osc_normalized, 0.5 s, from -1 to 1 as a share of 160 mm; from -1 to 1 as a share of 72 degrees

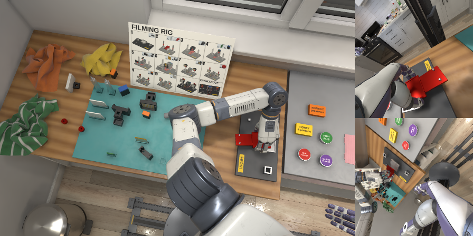R 365 -130 278, -47 88 4, 19 15 -97, 96, tips 15 -12 123, 21 106 124, 4 106 125, -13 107 122, -28 104 102. L 421 195 100, 0 -1 -100, 67 74 -1, 61, tips 15 -12 126, 23 -88 126, 3 -89 128, -12 -50 119, -21 -43 104. Base. Camera 15 219 1139, 21 23 -95, 74 -68 0

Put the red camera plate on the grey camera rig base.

[0.000, 0.000, 0.000, 0.000, 0.000, 0.000, -1.00, 0.000, 0.000, 0.000, 0.000, 0.000, 0.000, 0.000, 0.000, 0.000, 0.000, 0.000, 0.000, 0.000, 0.000, 0.000, 0.121, -0.085, -0.114, 0.004, -0.003, -0.109, 0.03, 0.000, 0.000, 0.000, 0.000, 0.000, 0.000, 0.000, 0.000, 0.000, 0.000, 0.000, 0.000, 0.000, 0.000, 0.000, 0.000, 0.000, 0.000]
